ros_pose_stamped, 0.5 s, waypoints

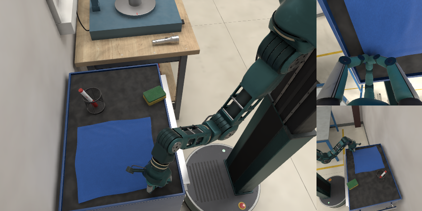R 469 182 15, 0 0 -100, -67 -75 -1, 0, tips 0 -10 150, 2 1 146, -8 4 149. Camera 508 458 927, -9 -56 -82, -99 15 0
pose: {position: {x: 0.4692, y: 0.1817, z: 0.0148}, orientation: {x: -0.934, y: 0.357, z: -0.002, w: 0.002}}
gripper: {position: 0.0000}
thumb: {thumb_x: 0.0000, thumb_y: -0.0099, thumb_z: 0.1499}
index: {index_x: 0.0023, index_y: 0.0013, index_z: 0.1461}
middle: {middle_x: -0.0077, middle_y: 0.0045, middle_z: 0.1490}

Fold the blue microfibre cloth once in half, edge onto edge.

pose: {position: {x: 0.4737, y: 0.1717, z: 0.0204}, orientation: {x: -0.934, y: 0.357, z: -0.007, w: 0.004}}
gripper: {position: 0.0217}
thumb: {thumb_x: 0.0000, thumb_y: 0.0131, thumb_z: 0.1349}
index: {index_x: -0.0184, index_y: -0.0108, index_z: 0.1271}
middle: {middle_x: 0.0202, middle_y: -0.0115, middle_z: 0.1249}
